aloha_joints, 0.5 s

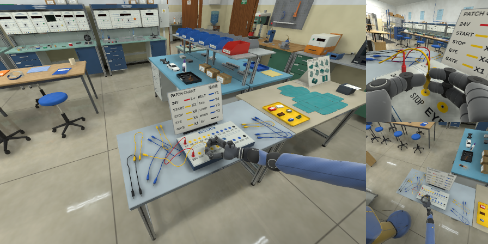R joints 50 67 -87 109 8 19 145, 734 -203 84, 48 86 -17, 88 -48 7, 4, tips 0 -13 159, 15 13 158, -15 13 161. Torso joints 724. Base. Head -5 38. Camera 141 -16 752, 78 -7 -62, -9 -100 -1
[0.867, 1.175, -1.513, 1.897, 0.142, 0.327, 2.536, 0.02, 0.000, -0.013, 0.159, 0.015, 0.013, 0.158, -0.015, 0.013, 0.161, 0.724, 0.000, 0.000, 0.000, -0.088, 0.665]

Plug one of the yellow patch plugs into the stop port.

[0.861, 1.171, -1.513, 1.889, 0.144, 0.332, 2.532, 0.00, 0.000, 0.000, 0.149, 0.015, 0.007, 0.155, -0.015, -0.002, 0.153, 0.724, 0.000, 0.000, 0.000, -0.088, 0.665]
